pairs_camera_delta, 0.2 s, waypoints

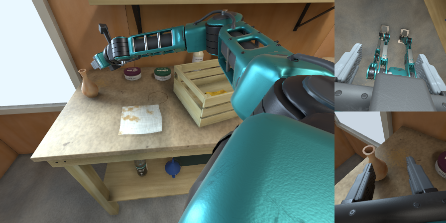R -277 -206 611, -66 -6 75, 65 -56 52, 55. L -311 121 153, 0 75 67, 63 -51 58, 94. Camera 437, 0 -75 -67

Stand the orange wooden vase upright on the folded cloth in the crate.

R: position x=-47 y=+4 z=+7 rotation rx=+0.5 ry=-0.5 rz=+4.3 | L: position x=+0 y=+0 z=+0
